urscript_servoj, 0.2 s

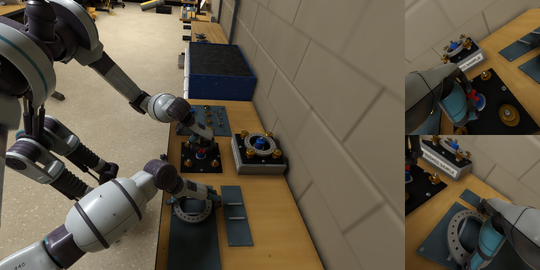R joints 36 61 -33 124 30 -67 51, 591 -303 824, -1 1 -100, 100 0 -1, 119, tips 21 -37 137, 29 152 137, 6 153 138. L joints 49 16 -46 115 4 -96 50, 638 -31 846, 0 -2 -100, -100 -3 0, 8, tips 24 -37 133, 27 -75 136, 8 -55 79. Torso joints 481. Base. Camera 548 -707 1554, 9 74 -66, 100 -5 8
servoj([0.6296, 1.0639, -0.5829, 2.1669, 0.5215, -1.1685, 0.8893]) # right
rq_move(0) # right
set_thumb([0.021, -0.037, 0.137]) # right
set_index([0.029, 0.152, 0.137]) # right
set_middle([0.006, 0.153, 0.138]) # right
servoj([0.8600, 0.2842, -0.7968, 2.0050, 0.0645, -1.6719, 0.8748]) # left
rq_move(238) # left
set_thumb([0.024, -0.037, 0.133]) # left
set_index([0.027, -0.075, 0.136]) # left
set_middle([0.008, -0.055, 0.079]) # left
set_torso([0.481])
set_base([0.000, 0.000, 0.0000])

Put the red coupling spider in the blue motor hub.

servoj([0.6293, 1.0643, -0.5827, 2.1665, 0.5219, -1.1676, 0.8891]) # right
set_thumb([0.021, -0.038, 0.137]) # right
set_index([0.030, 0.153, 0.137]) # right
servoj([0.8541, 0.2896, -0.7942, 2.0023, 0.0740, -1.6513, 0.8682]) # left
rq_move(255) # left
set_thumb([0.025, -0.044, 0.131]) # left
set_index([0.028, -0.068, 0.133]) # left
set_base([0.000, 0.000, -0.0002])
